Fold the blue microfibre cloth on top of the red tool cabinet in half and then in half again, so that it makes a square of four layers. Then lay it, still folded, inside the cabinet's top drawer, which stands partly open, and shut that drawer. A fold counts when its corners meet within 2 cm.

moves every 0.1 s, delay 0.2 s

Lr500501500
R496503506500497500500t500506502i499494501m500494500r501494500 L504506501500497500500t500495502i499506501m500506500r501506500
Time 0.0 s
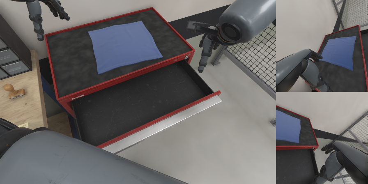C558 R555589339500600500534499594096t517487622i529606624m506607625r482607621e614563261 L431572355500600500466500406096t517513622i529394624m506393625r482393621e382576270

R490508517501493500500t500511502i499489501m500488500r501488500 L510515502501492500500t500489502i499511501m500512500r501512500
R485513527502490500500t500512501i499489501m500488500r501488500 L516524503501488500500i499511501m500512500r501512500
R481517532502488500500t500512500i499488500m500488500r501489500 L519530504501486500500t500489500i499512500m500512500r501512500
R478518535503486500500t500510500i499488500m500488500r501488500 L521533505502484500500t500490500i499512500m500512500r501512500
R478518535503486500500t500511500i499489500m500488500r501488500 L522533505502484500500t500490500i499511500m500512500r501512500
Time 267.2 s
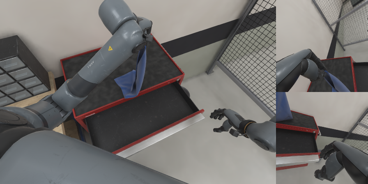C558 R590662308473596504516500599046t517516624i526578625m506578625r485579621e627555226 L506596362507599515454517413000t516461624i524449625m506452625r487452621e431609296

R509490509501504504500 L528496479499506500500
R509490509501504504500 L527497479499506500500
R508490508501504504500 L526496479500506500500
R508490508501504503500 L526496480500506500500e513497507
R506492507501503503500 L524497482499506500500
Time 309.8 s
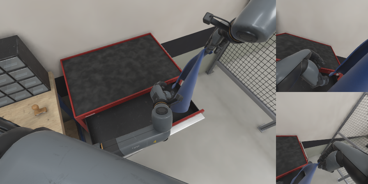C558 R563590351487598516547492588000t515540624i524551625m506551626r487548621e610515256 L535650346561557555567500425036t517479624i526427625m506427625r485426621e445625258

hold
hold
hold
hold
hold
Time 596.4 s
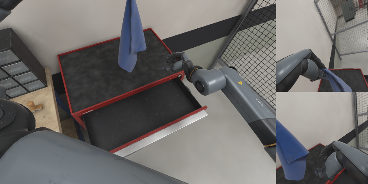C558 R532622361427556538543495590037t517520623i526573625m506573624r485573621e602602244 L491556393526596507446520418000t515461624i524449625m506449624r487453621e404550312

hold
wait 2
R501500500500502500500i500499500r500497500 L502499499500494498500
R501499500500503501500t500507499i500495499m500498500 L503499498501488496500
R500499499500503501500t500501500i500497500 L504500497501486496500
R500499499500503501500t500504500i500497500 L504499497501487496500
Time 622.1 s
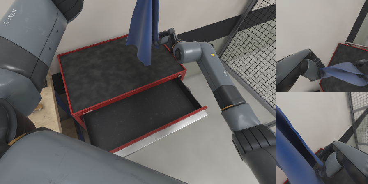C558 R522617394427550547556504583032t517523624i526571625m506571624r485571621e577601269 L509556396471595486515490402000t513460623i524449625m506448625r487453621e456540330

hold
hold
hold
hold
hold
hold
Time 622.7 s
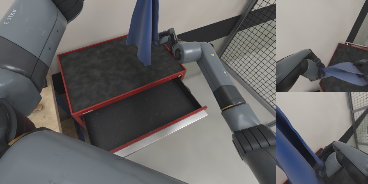C558 R522617394427550547556504583032t517523624i526571625m506571624r485571621e577601269 L509556396471595486515490402000t513460623i524449625m506448625r487453621e456540330

hold
hold
hold
hold
hold
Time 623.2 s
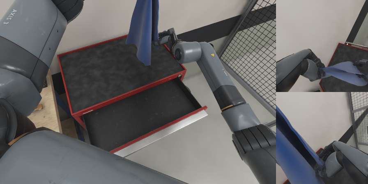C558 R522617394427550547556504583032t517523624i526571625m506571624r485571621e577601269 L509556396471595486515490402000t513460623i524449625m506448625r487453621e456540330

hold
hold
hold
hold
hold
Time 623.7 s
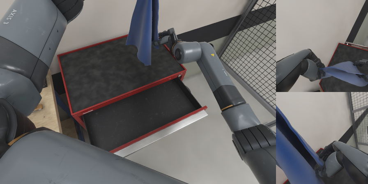C558 R522617394427550547556504583032t517523624i526571625m506571624r485571621e577601269 L509556396471595486515490402000t513460623i524449625m506448625r487453621e456540330

hold
hold
Rt500506500i499493499m500496500r501494500
R500500499e505496501
Ri499494500m500496500r501494500e507495502
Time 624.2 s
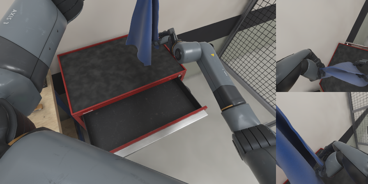C558 R522617394427550547556504583032t517523624i526571625m506571624r485571621e577601269 L509556396471595486515490402000t513460623i524449625m506448625r487453621e456540330

R499500498t500504500i500495500m500495500r501494500
Rt500504500i500496500r501494500
Rt500504500i499494500m500495500r501494500
Rt500505500i500495500m500495500r501494500
Rt500505500i500495500m500495500r501494500
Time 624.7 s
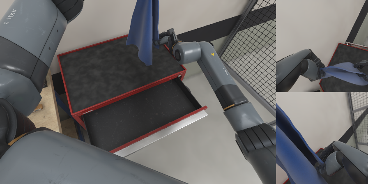C558 R521616394427550547556504583016t517531624i525562625m506564624r486561621e578600269 L509556396471595486515490402000t513460623i524449625m506448625r487453621e456540330

Rt500505500i499494500m500495500r501494499
Rt500505500i499495500m500495500r501494499
Rt500505500i499494500m500495500r501494500
Rt500506500i499493499m500495500
Rt500507499m500495500r500497500
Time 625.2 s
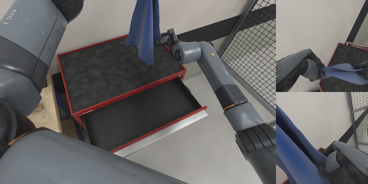C558 R521617394427550547556504583002t517537624i524555625m506556625r487552621e578600269 L509556396471595486515490402000t513460623i524449625m506448625r487453621e456540330

Rt500505499m500495500
Rt500504499i500496499m500494500
Rt501513496i499492497m500497498
Rt503527490i499485494m500494496
Rt505540481i498477489m500491493
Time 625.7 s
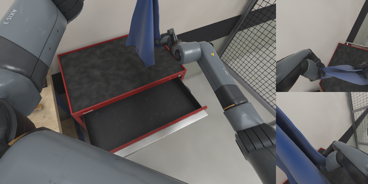C558 R521617394427550547556504583000t517536625i524553626m506551626r487548621e578600269 L509556396471595486515490402000t513460623i524449625m506448625r487453621e456540330

Rt506542479i498475488m500489494
hold
hold
Rm500488494
hold
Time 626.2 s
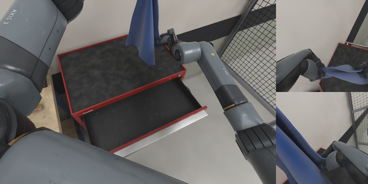C558 R521617394427550547556504583000t515540624i524551625m506553625r487548621e578600269 L509556396471595486515490402000t513460623i524449625m506448625r487453621e456540330

hold
hold
hold
hold
hold
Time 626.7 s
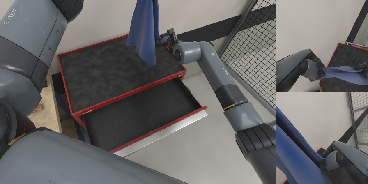C558 R521617394427550547556504583000t515540624i524551625m506553625r487548621e578600269 L509556396471595486515490402000t513460623i524449625m506448625r487453621e456540330

hold
hold
hold
hold
hold
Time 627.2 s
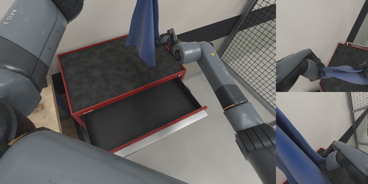C558 R521617394427550547556504583000t515540624i524551625m506553625r487548621e578600269 L509556396471595486515490402000t513460623i524449625m506448625r487453621e456540330

hold
hold
hold
hold
hold
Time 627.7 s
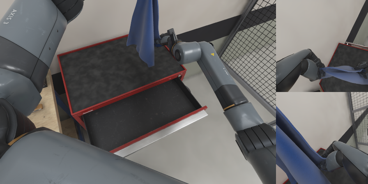C558 R521617394427550547556504583000t515540624i524551625m506553625r487548621e578600269 L509556396471595486515490402000t513460623i524449625m506448625r487453621e456540330

hold
hold
hold
hold
hold
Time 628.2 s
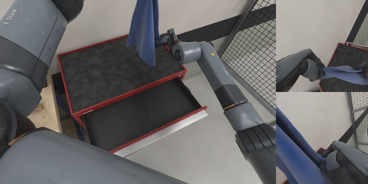C558 R521617394427550547556504583000t515540624i524551625m506553625r487548621e578600269 L509556396471595486515490402000t513460623i524449625m506448625r487453621e456540330

hold
hold
hold
hold
hold
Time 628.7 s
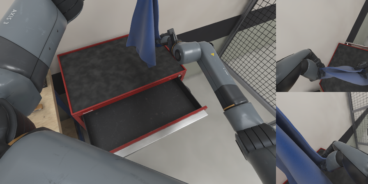C558 R521617394427550547556504583000t515540624i524551625m506553625r487548621e578600269 L509556396471595486515490402000t513460623i524449625m506448625r487453621e456540330

hold
hold
hold
hold
hold
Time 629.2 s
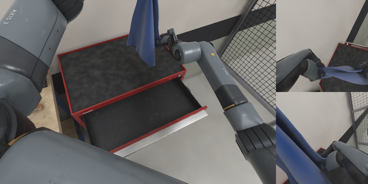C558 R521617394427550547556504583000t515540624i524551625m506553625r487548621e578600269 L509556396471595486515490402000t513460623i524449625m506448625r487453621e456540330

hold
hold
hold
hold
hold
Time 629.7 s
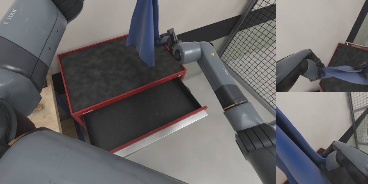C558 R521617394427550547556504583000t515540624i524551625m506553625r487548621e578600269 L509556396471595486515490402000t513460623i524449625m506448625r487453621e456540330

hold
R502498501500499497500 L493499500501499499500
R504495503500497495500 L486499500502499498500e483500501
R505493506500496492500 L480500501502499496500e475503500
R505490508501495490500 L475500502503499494500e469505499
R505487511501494488500 L472500502504499493500
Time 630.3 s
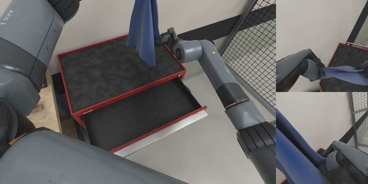C558 R522616394428552545554502584000t515540624i524551625m506553625r487548621e579598270 L506556396473595487516491402000t513460623i524449625m506448625r487453621e452540330

R505484513501494488500 L471500502504498493500
R505481513501494488500 L471501502504498493500
R504480513501494488500 L472500501504498493500
R503478513501495487500 L472500501504498494500
R501477513502495487500 L473501501503499495500
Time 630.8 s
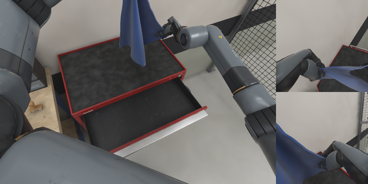C558 R525609400436566539544490589000t515540624i524552625m506553625r487548621e581587278 L492556397485599494518497402000t513460623i524449625m506448625r487453621e434544328

R499477512503494487500 L474504501503499496500
R497479511503495488500 L475506501502498496500
R496478511503495488500 L475507501502498496500
R495478510503495487500 L475509501502499497500e475501486
R492480509503495487500 L475511501502499497500
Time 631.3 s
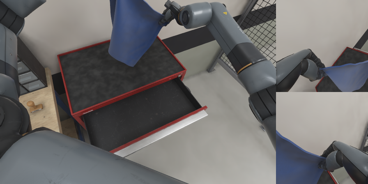C558 R526598407450578536531477592000t515540624i524552625m506553625r487548621e578575286 L478558398494600500521501402000t513460623i524449625m506448625r487453621e419547323

R490480509503495488500 L476511501502499496500
R490481508504495488500 L477512501502499496500
R489483507504495488500e488478507 L479513502502498497500
R489485507504495489500 L480515502502498497500
R490487507505494490500 L481517502502498498500
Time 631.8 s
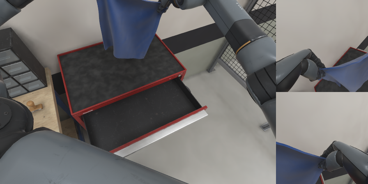C558 R522587412465586537515466593000t515541624i524552625m506553625r487548621e571563291 L465564399501600504523504403000t513460623i524449625m506448625r487453621e406548315

R489492506505494492500 L484517502
R490495504505495493500 L487517502501499500500
R491497503504496494500 L490516501501499500500
R493500503503497495500 L492515501
R494500502503497496500 L493512501501499500500
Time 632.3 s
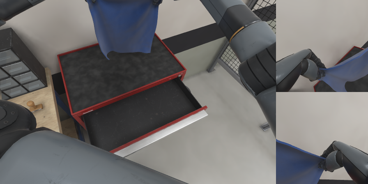C558 R516581416477588542499457590000t515541624i524552625m506553625r487548621e565557293 L455573401504600507526506404000t513460623i524449625m506448625r487453621e399550308

R495500501503497497500 L494509501
Rt507538480 L497505500500499499500
hold
L501500499500500500500
hold
